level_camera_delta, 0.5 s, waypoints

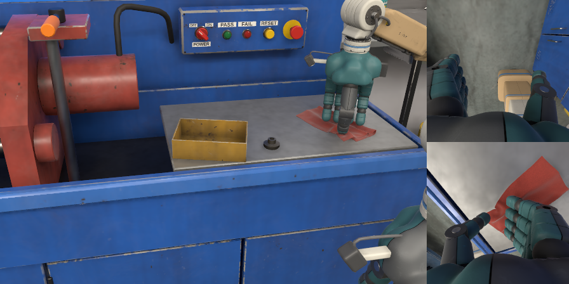R 335 451 992, -1 100 1, 27 0 96, 34, tips 0 -31 180, 43 28 183, 14 28 183, -14 28 183, -43 28 183. L 244 448 350, 0 100 0, -20 0 98, 156, tips 0 97 180, 43 -93 183, 14 -93 183, -14 -93 183, -43 -93 183. Camera 495, 0 46 89, 100 -1 0

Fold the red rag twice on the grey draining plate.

R495517499502446499502t500499500i500500500m500500500r500500500l500500500 L500500500
